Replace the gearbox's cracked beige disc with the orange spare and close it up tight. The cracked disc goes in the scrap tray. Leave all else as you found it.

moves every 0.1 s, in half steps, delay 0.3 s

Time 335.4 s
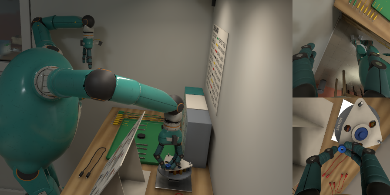C518 R529647508500600500599500514015t500483646i512515647m488516647e471562468 L422597693499600500534500406126t500575645i512426647m488426647e350550709

R500500502500616500500t500511496i500491497m500490497
R502500501500614500500
R502498501500614500500
R500498502500614500500e502494501
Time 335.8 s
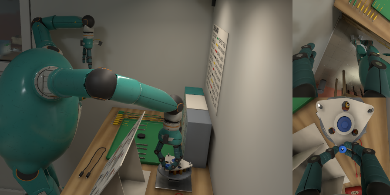C518 R529647508500600500575500434012t500486645i512515647m488515646e471562469 L422597693499600500534500406126t500575645i512426647m488426647e350550709

R500500502500614500500
R502500500500616500500
R500500500500616500500
R500500500500614500500
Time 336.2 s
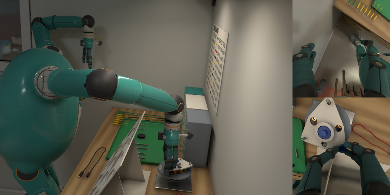C518 R530647509500600500499500400012t500486646i512515647m488515647e472561469 L422597693499600500534500406126t500575645i512426647m488426647e350550709

R500500500500614500500e502492501
R500500500500616500500
R500500500500614500500
R500500500500614500500
